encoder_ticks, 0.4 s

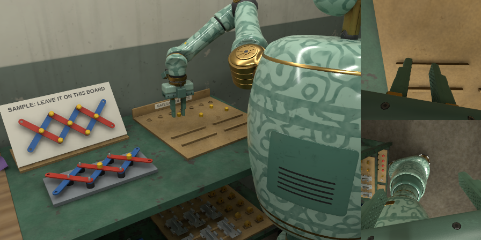R joints 137 51 -96 123 -96 120 -148, 344 -201 332, 0 0 -100, 0 -100 0, 110. L joints 125 22 109 121 -83 -62 -62, 175 567 92, -1 0 -100, 83 -56 -1, 27. Torso joints 321. Base. Camera -804 -140 628, 74 53 -42, 57 -82 -3
3610,2627,957,3450,951,3415,366,110,3467,2293,3286,3425,1101,1345,1339,27,321,0,0,2048

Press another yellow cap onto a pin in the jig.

3610,2627,957,3450,951,3415,366,110,3445,2201,3358,3309,1043,1328,1692,27,321,0,0,2048
